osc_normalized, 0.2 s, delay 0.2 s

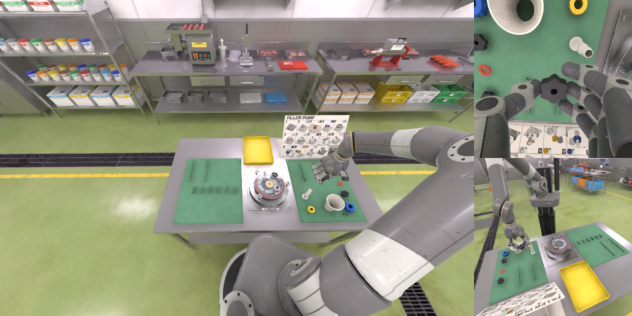R 600 -60 164, 0 0 -100, -43 90 0, 32, tips 0 -27 176, 30 20 177, 0 28 179, -30 20 177. Base. Camera 8 187 910, 55 25 -80, 41 -91 0

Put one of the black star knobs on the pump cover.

[-0.045, 0.124, 0.008, 0.000, 0.000, 0.225, 0.78, 0.000, 0.000, 0.000, 0.000, 0.000, 0.000, 0.000, 0.000, 0.000, 0.000, 0.000, 0.000, 0.000, 0.000, 0.000]
